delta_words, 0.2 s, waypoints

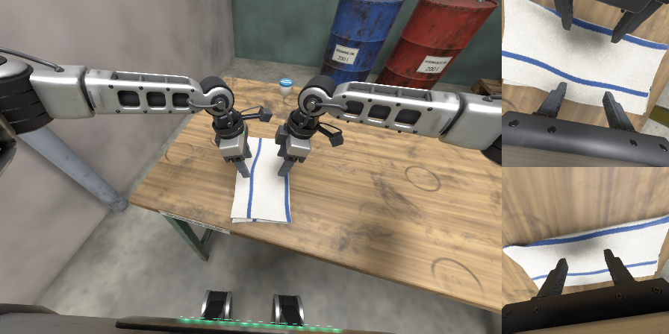R 87 402 336, -19 98 3, -7 1 -100, 60. L -11 403 332, 28 96 -3, -7 -1 -100, 60. Base. Head 3 52. Camera 463, 0 78 62, 100 0 0

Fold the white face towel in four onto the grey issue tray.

R left 5 down 2 near 5 tipnear 1 cw 3 L right 2 down 3 away 7 cw 3 tipright 1 B500500500 E499500
